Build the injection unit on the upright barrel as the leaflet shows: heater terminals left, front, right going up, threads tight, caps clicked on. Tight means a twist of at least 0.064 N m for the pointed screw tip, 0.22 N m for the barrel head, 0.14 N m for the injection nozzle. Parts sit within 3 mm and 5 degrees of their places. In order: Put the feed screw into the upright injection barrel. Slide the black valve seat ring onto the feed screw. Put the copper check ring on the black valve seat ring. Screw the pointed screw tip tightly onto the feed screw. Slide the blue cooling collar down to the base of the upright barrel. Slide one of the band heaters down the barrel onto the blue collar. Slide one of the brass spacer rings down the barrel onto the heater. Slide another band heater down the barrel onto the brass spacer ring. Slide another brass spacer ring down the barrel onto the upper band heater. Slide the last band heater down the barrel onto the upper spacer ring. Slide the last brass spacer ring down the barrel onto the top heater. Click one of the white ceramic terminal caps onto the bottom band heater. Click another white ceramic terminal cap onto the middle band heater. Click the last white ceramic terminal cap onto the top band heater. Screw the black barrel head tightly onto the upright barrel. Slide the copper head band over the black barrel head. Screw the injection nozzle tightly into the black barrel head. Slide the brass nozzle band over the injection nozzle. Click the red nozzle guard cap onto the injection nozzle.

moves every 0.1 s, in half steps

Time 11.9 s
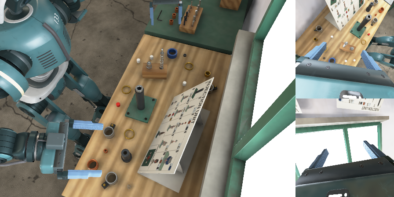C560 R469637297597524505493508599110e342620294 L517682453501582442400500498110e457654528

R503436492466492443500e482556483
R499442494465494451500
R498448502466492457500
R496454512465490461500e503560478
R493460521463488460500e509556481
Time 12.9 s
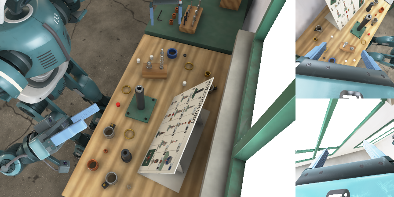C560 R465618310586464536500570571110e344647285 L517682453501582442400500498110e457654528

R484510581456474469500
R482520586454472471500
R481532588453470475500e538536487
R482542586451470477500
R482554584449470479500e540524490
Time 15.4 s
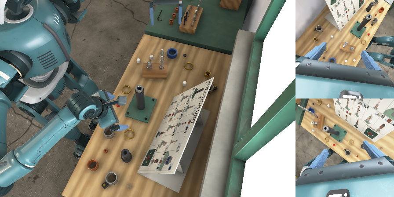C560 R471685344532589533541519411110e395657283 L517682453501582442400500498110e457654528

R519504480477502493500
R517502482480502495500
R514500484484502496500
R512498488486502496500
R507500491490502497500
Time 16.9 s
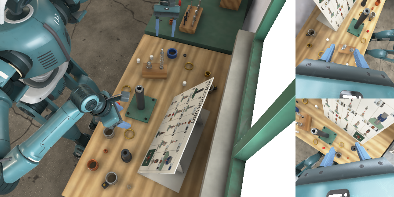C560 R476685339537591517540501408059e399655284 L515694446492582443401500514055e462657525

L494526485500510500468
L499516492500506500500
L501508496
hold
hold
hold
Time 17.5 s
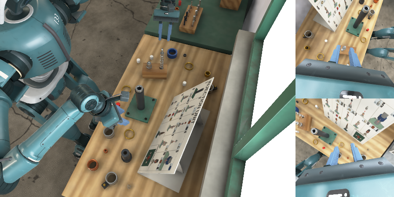C560 R475685339537591517540501408037e399655284 L515697444490582443402500518028e464658524

L499512496
L495528491
L492548485
L493558481
L494554483
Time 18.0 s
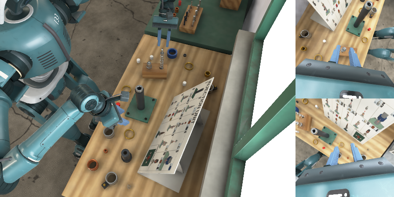C560 R475685339537591517540501408037e399655284 L513706441490582443402500518028e464660523

L498538488
L499522494
L500512498
hold
hold
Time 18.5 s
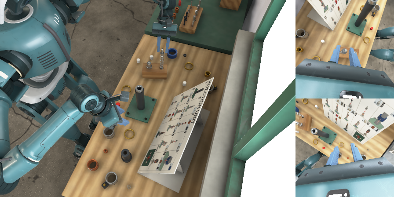C560 R475685339537591517540501408037e399655284 L513712440490582443402500518028e465662522

hold
hold
L500500500500500500472
hold
hold
hold
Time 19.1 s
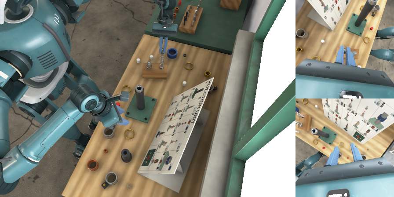C560 R475685339537591517540501408037e399655284 L513712440490582443402500518008e465661522

hold
hold
L500498498
L500488500
L502472500
L502454500
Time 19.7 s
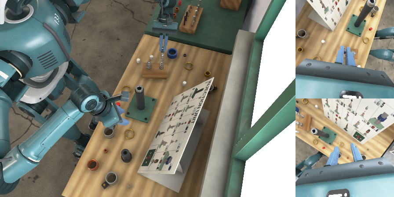C560 R476685339537591517540501408037e399655284 L513708440489582443402499518007e465661522

L502440498
L502430498500502498500
L501426496
L491424480500504500500
L479420461500506500500
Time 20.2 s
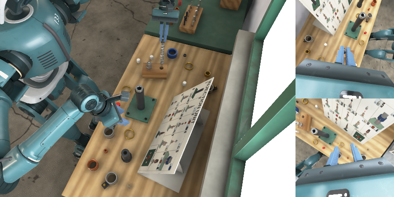C560 R476685339537591517540501408037e399655284 L512690437488582444402500520007e467658521

L468424443500510500500
L461432432498512500500e533482468
L460440428498510500500
L457444421498510500500
L456452415500510500500
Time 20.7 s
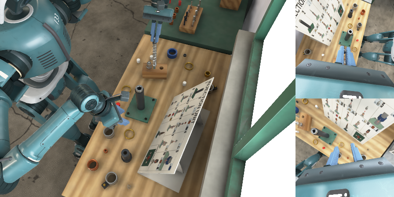C560 R475685339537591517540501408037e399654284 L502673418483582445404500529007e476654511

L454456409500512500500
L455460407500512500500
L454464411498512500500e536478430
L457474421498510500500e527478439
L461484432498510500500
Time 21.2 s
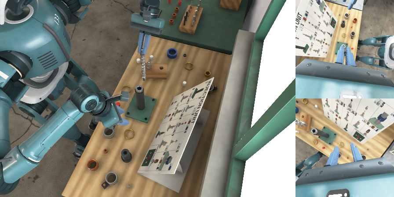C560 R475685339537591517540501408037e399655284 L491665397478582447408500538007e486649493

L471492447500508500500
L481498465500506500500
L490506482500504500500
L497508493
L498506498
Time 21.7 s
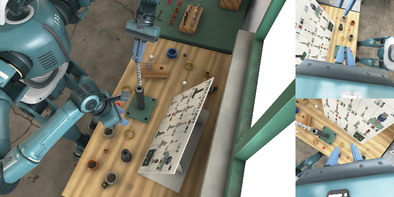C560 R476685339537591517540501408037e399655284 L486665389475582448410500543007e489648485

hold
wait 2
L500500502
L500502502
L498504502
L498508500
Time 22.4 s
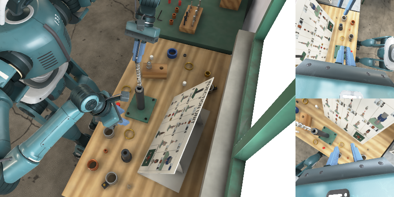C560 R475685339537591517540501408037e399655284 L486666389475582448410500543007e489648486

L498510500
L500512500
L500510500
L500510500
L500508500
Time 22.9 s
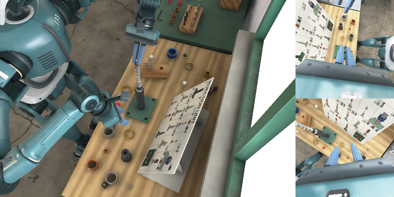C560 R475685339537591517540501408037e399655284 L486669388475582448410500543007e489650486

L500506500
L500504500
L500504502
L500506502
L500506500
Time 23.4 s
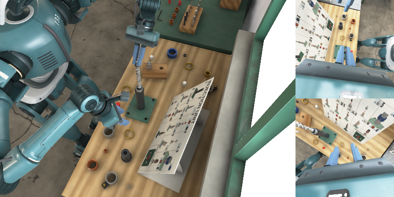C560 R475685339537591517540501408037e399655284 L486671389475582448410500543007e489651487

L500504500
hold
hold
hold
L502510502
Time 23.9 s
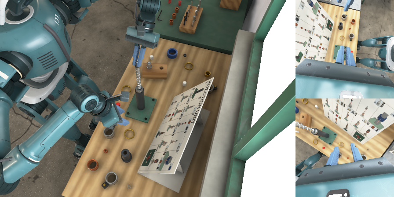C560 R475685339537591517540501408037e399655284 L486672388475582448410500543007e489651487

L500526502
L500552502
L500572500
L502582498500500500500
L502584498
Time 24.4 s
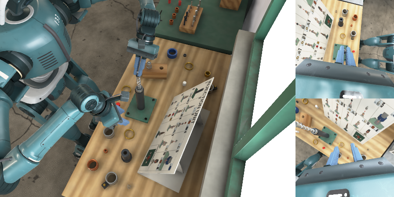C560 R475685339537591517540501408037e399655284 L486687388475582448410500543007e488658489

L504580501
L504570501e493526509
L504554501e495516505
L504540501
L504524501
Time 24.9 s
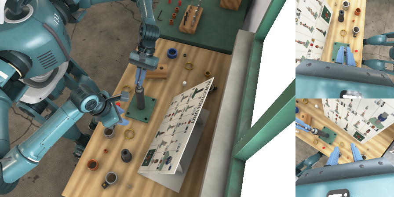C560 R475685339537591517540501408037e399655284 L486705389475582448410500543007e486665490

L504510501
hold
L504500501
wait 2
L504500501
L504502501
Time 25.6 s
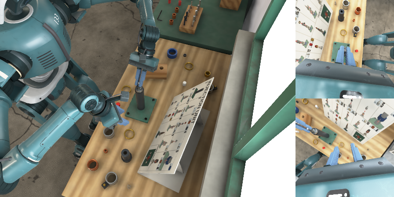C560 R475685339537591517540501408037e399655284 L486706389475582448410500543007e486666490

L504506501
L504506501
L504506501
L502506500
L502506500
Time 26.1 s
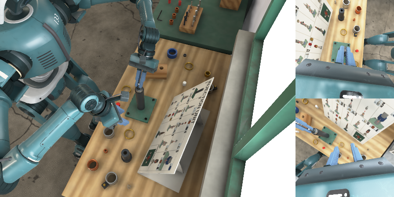C560 R475685339537591517540501408037e399655284 L486708389475582448410500543007e486667491

L502506500
L502506500
L502506500
L502504502
hold
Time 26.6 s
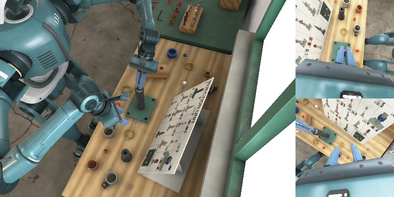C560 R475685339537591517540501408037e399654284 L486710389475582448410500543007e486668491

hold
L500500500
hold
hold
hold
L500500500500500500530
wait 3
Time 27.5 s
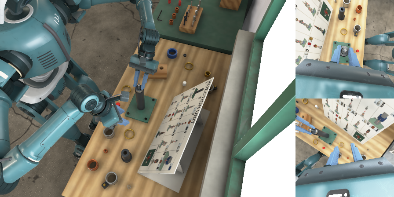C560 R475685339537591517540501408037e399655284 L486710389475582448410500543029e486668491

L500500500
hold
R498500500500498500500 L502496502
R492500499500494500500 L503484508
R482510495498488502500 L507468519
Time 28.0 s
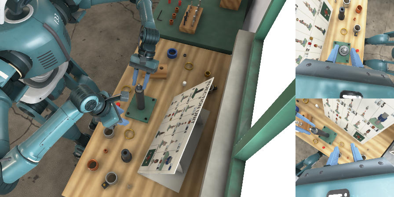C560 R475685339537591518541501409037e398655284 L486708389475582448410500543037e486667491

R469534490497482504500 L516458533502494498500
R460560486499478504500 L527462548504486499500
R452584485499476504500 L545482567507474497500
R449598487497476504500 L557508583507468497500
R453602487498478502500 L562526588506466499500
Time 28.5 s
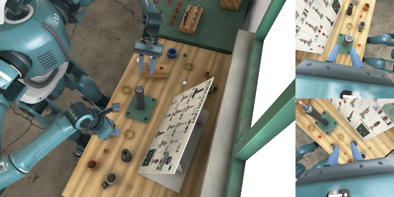C560 R466699336531592522557501418037e386661281 L494702402484584448405500530037e480663504

R455602488498478502500 L562538588508468499500
R458602486497480504500 L565542584508470499500
R459600488497480504500 L565544580506472499500
R461602488498480502500e472514500 L565544580506472499500
R463600491498478502500 L565546582508472501500
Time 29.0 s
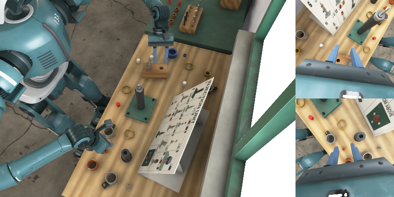C560 R453729333524594526573501432037e376667281 L512713426500587451400500500037e471663516

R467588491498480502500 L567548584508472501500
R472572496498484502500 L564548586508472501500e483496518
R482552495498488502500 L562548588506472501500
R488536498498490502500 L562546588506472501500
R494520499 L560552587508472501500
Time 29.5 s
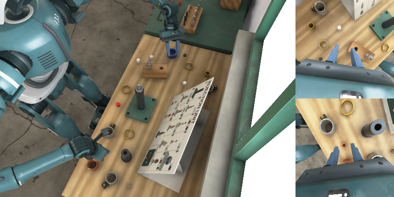C560 R447747331518594527582501443037e375671281 L529726449511590458403499474037e467663520

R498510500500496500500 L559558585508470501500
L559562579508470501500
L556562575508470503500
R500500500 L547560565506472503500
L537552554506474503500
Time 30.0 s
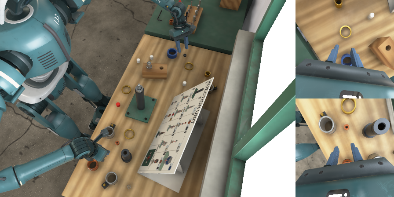C560 R447748331518594528583501444037e375672282 L543740468518593467413499452037e469668517

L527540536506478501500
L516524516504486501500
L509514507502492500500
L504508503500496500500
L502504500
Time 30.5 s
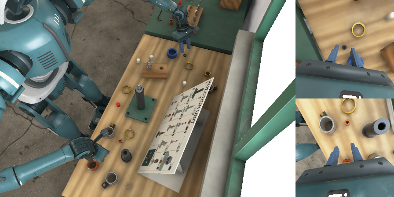C560 R447748332518594527583501444037e375672282 L548748474521594472420500439037e471671514

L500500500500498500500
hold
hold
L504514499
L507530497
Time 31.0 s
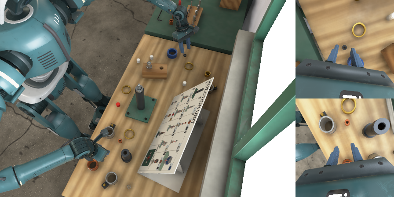C560 R447748331518594527583501444037e375672282 L548748474521594472421500439037e471671513

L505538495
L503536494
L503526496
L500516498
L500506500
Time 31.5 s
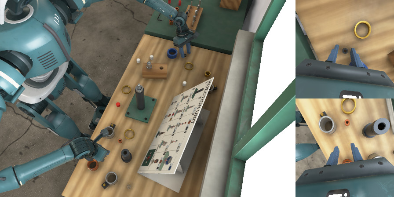C560 R447748331518594527583501444037e375672282 L550757473521594472421499439037e473675510

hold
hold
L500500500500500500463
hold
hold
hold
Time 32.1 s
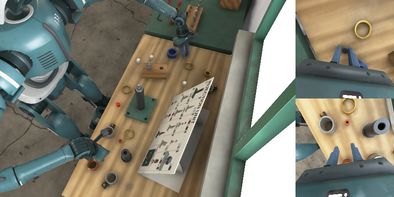C560 R447748331518594527583501444037e375672282 L549757473521594472421499439018e473675510

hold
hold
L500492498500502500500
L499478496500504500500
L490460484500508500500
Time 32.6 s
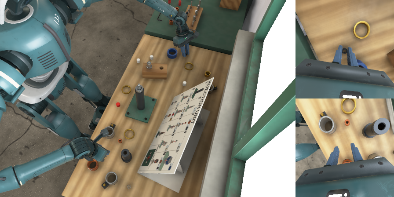C560 R447748332518594527583501444037e375672282 L549755473521594472420500440017e473674510

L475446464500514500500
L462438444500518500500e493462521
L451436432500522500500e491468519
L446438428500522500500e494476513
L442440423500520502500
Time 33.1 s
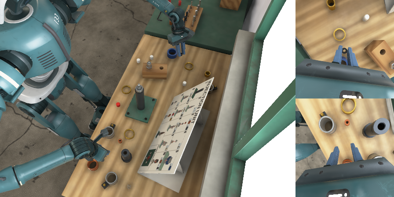C560 R447748331518594527583501444037e375672282 L539739459517594469411501454017e471667516

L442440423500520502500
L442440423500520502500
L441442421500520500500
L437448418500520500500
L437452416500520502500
